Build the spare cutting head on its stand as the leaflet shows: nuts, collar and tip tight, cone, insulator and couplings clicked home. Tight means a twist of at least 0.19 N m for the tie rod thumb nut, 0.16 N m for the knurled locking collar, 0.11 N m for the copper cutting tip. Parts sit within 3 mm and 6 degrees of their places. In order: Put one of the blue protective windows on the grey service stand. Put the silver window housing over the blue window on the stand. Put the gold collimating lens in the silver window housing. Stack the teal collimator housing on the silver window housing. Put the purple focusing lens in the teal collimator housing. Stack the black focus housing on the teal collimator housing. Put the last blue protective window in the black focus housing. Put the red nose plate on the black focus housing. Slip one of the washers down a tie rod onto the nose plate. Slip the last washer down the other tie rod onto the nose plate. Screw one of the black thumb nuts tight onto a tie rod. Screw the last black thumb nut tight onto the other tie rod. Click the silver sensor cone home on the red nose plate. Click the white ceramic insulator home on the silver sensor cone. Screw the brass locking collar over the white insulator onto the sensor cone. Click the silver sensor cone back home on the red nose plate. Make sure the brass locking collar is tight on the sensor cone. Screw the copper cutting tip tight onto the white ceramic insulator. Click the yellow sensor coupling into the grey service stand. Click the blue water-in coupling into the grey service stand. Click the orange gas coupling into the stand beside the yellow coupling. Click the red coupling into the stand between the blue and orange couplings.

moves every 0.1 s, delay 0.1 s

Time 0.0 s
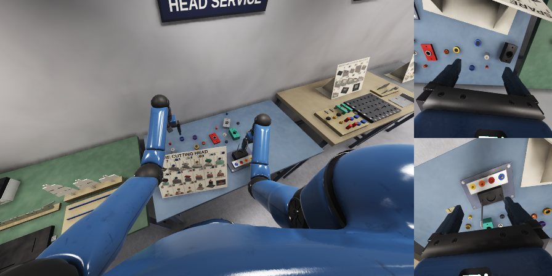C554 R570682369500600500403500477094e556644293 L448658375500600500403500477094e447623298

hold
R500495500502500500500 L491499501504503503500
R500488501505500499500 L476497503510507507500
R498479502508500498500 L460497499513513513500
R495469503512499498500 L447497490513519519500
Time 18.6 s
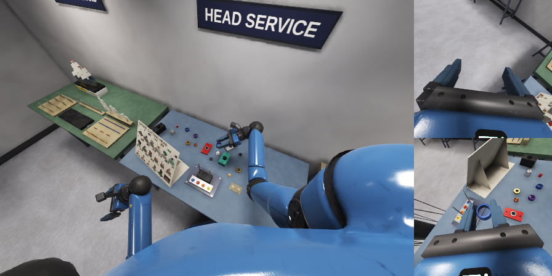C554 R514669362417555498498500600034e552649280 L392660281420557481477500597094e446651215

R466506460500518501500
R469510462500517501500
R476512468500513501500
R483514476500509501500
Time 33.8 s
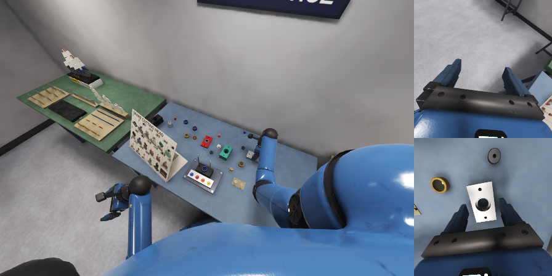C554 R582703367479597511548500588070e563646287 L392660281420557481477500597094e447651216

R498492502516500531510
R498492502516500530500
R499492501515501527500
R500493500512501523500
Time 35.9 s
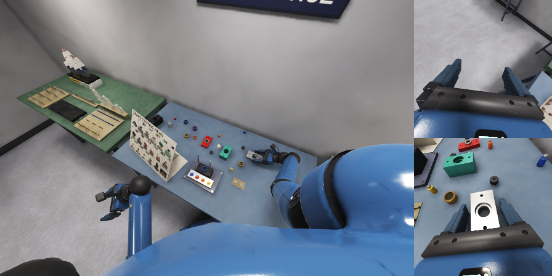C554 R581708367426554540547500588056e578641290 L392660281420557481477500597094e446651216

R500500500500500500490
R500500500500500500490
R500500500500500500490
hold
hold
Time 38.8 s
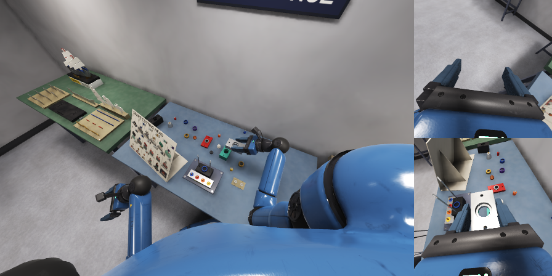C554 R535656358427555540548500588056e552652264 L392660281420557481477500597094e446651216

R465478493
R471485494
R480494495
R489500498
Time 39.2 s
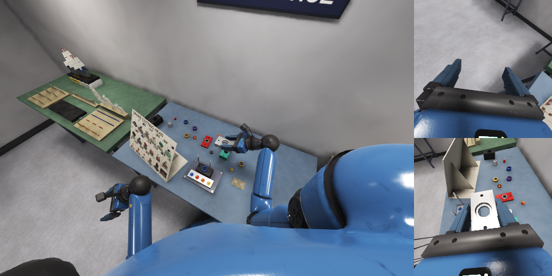C554 R521649355427555540548500588056e551652261 L392660281420557481477500597094e446651216

R495502499
R499502500
hold
hold
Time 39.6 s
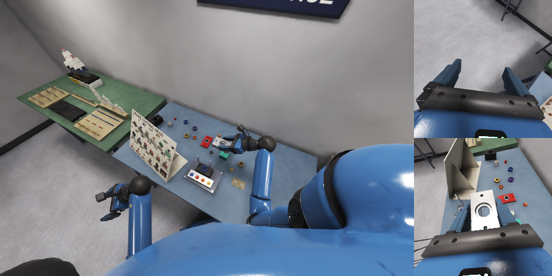C554 R520650355426554540548500588056e550652260 L392660281420557481477500597094e446651215

hold
R488499492
R475500485
R467501480
R464502477
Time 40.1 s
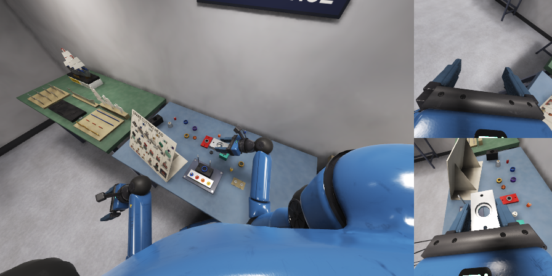C554 R513651351427555540548500588056e549652253 L392660280420557481477500597094e446651215

R465503477
R470503481500499501500
R478503486
R485503491
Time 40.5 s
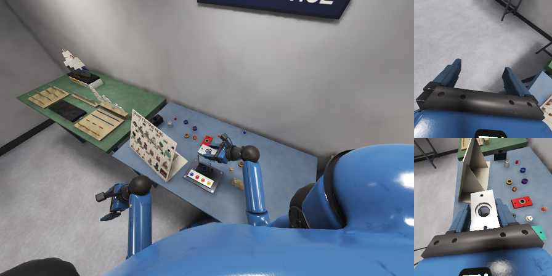C554 R498653342426554540547500588056e551651245 L392660281420557481477500597094e446651216

R493503495
R498502498
R500503499
R500505499
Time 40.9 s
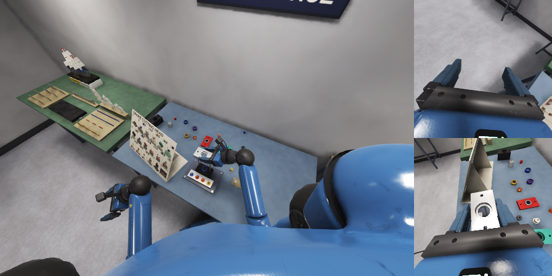C554 R495654340426554539547500588056e552651243 L392660281420557481477500597094e446651216

R501506500
R501506500
hold
R500502500
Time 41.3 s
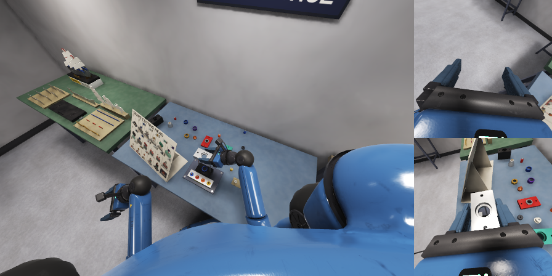C554 R496657340426554539547500588056e552651243 L392660281420557481477500597094e446651216

hold
R500499500500500500500
hold
R501501500
R501512500
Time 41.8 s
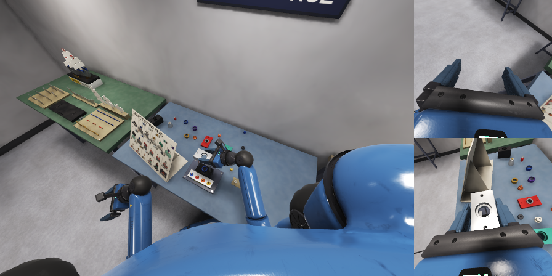C554 R495657340426554539547500588056e552651242 L392660281420557481477500597094e446651216

R501524500
R501531500
R501533500
R501534500
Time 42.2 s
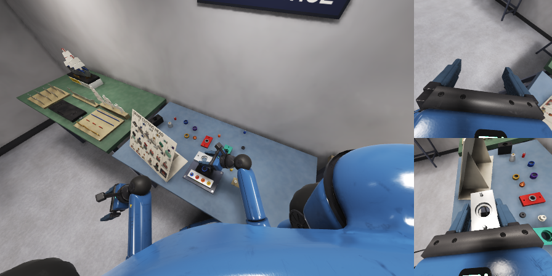C554 R495669340426554539547500588056e553650239 L392660281420557481477500597094e446651216

R500534500
R500535500
R501533500
R501529500
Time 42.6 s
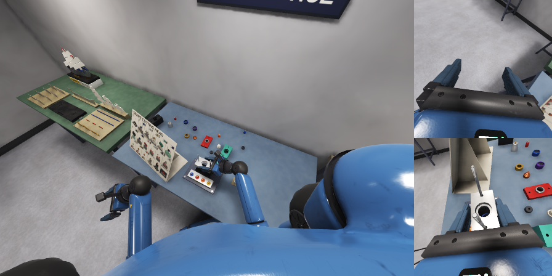C554 R495685340426554539547500588056e553650238 L392660281420557481477500597094e446651216

R501523500500500500510
R501513500500500500508
hold
hold
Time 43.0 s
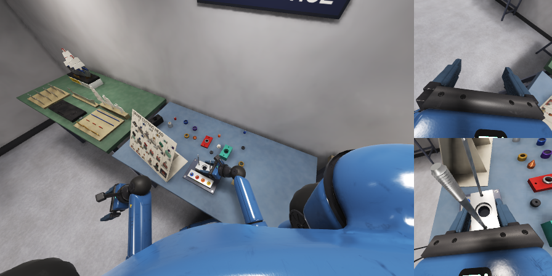C554 R496693340426554540547500588066e553650239 L392660281420557481477500597094e446651216

hold
hold
hold
hold
R502494499
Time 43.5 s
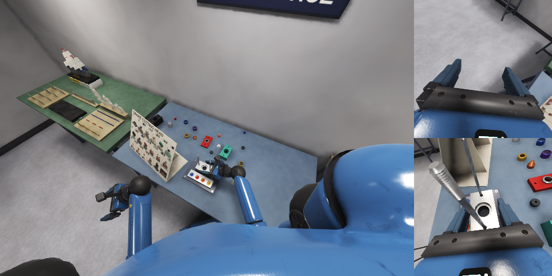C554 R496693340426554539547500588064e553650239 L392660281420557481477500597094e446651216

R506488497
R513483493499499498500
R521481490497498496500
R536490489494497492500
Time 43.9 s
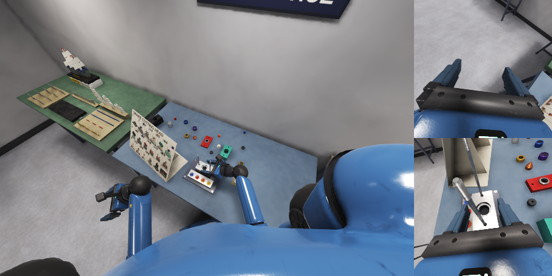C554 R500687338427556538546501589064e552650236 L392660281420557481477500597094e446651216

R550502493493496489497
R555506507495496491500
R556505522498498494500
R555507530501502498500
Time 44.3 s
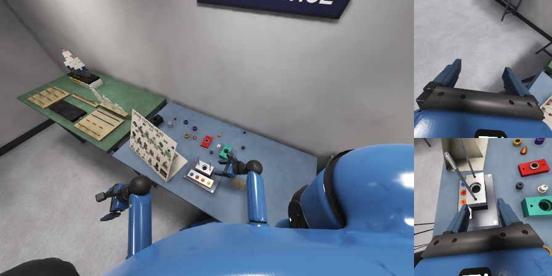C553 R525687340433568530542501591060e547651244 L392660281420557481477499597094e446651216

R553511532503507501500
R551514528504510504500
R548515522504512507500
R541513516504511507500
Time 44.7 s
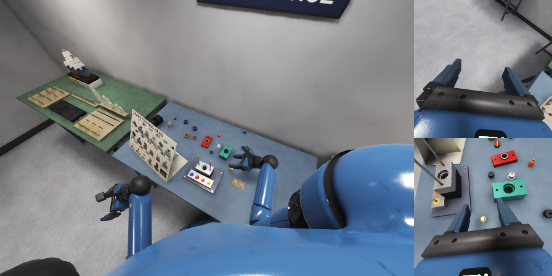C554 R544692350433563540552500586061e549652256 L392660281420557481477500597094e446651215

R533512512504509506500
R521512508503506504500
R511511505502504501500
R504507502501502500500
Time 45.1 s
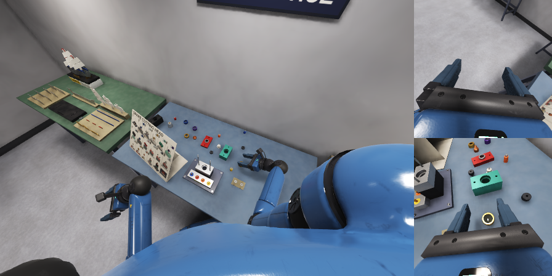C554 R556697355434555551561500579061e552652260 L392660281420557481477500597094e446651216

R501503500
hold
hold
R500510499
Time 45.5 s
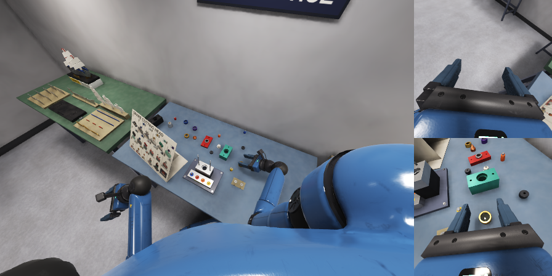C554 R557699355434555552562500578061e552652260 L392660281420557481477500597094e446651216

R499520499
R499522499
R500518499500500500460
R501512500500500500460
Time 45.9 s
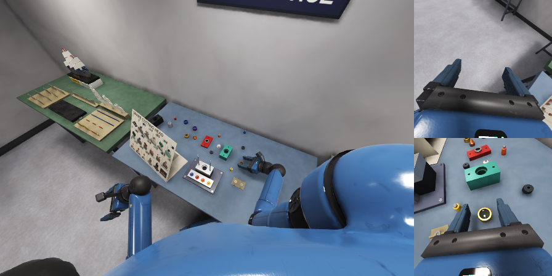C554 R557707355434554552562500579061e553652261 L392660281420557481477500597094e446651216

R501506500500500500460
R500503500500500500460
R499501500500500500460
hold
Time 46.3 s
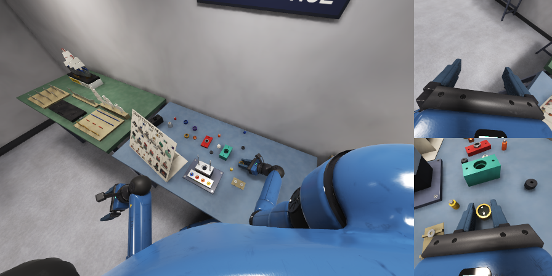C554 R557709355434554552562500579034e553652262 L392660281420557481477499597094e446651216

hold
hold
R500493499
R499485500
R494476504
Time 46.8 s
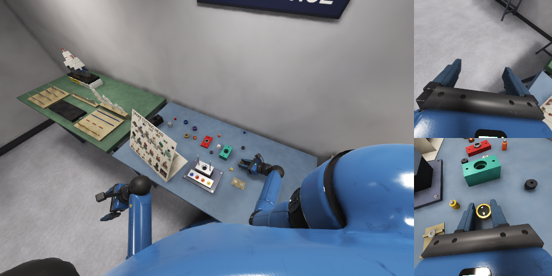C554 R557706355434555552562500579034e552652261 L392660281420557481477500597094e446651216

R486468508500499500500
R475463512500498500500
R466460514500497500500
R460459512500497501500
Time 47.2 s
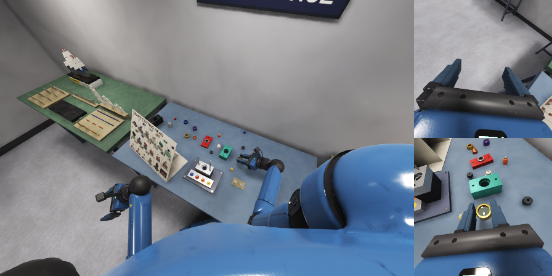C554 R549693359434555550560500580034e551652259 L392660281420557481477500597094e446651216

R457458509501497501500
R455459504501496500500
R453460498500496501500
R453462491500496501500
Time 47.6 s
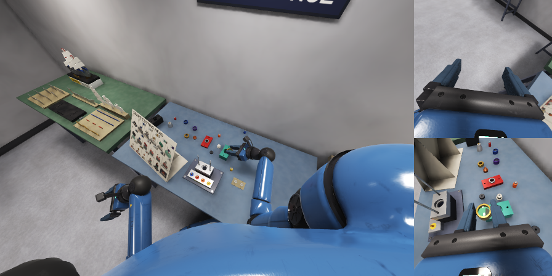C554 R529674362431555547556500583034e550652257 L392660281420557481477500597094e446651216

R453463485500495500500
R454467478500496500500
R456472472500496501500
R459483465500496501500
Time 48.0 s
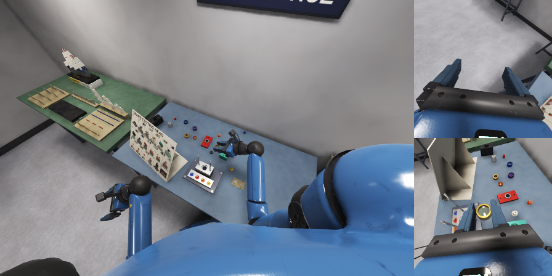C554 R506658353428556542551500586034e550652253 L392660281420557481477500597094e446651216

R465498462
R478520472500498501500
R491538486
R498545495
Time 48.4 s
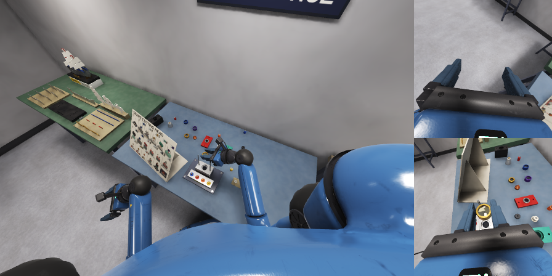C553 R495665341427555540548500588034e553651242 L392660281420557481477499597094e446651216

R500542499
R501535500
R500527500
R500519499
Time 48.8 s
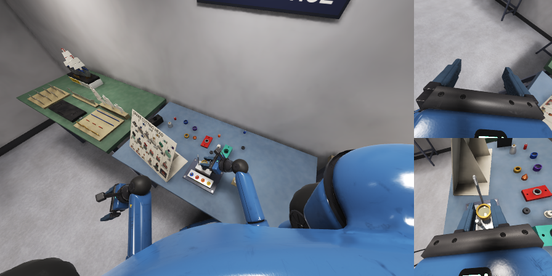C554 R495680341426555540548500588034e553650239 L392660281420557481477500597094e446651215

R501513499
R501507500
hold
R500500500
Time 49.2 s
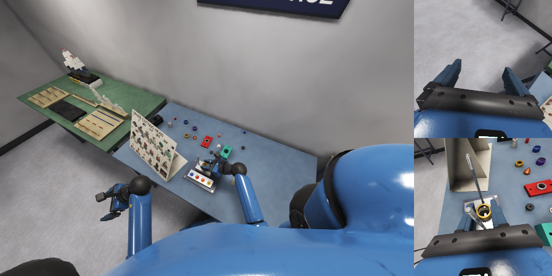C554 R495685341427555540548500588034e553650239 L392660281420557481477500597094e446651216

hold
hold
R500502499501500499500
R500505499
R500506499
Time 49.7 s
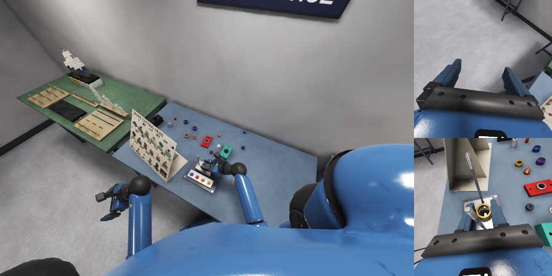C554 R495686341427555541548499588034e553650238 L392660281420557481477500597094e446651216

R500505499
R501505500
R501505500
hold
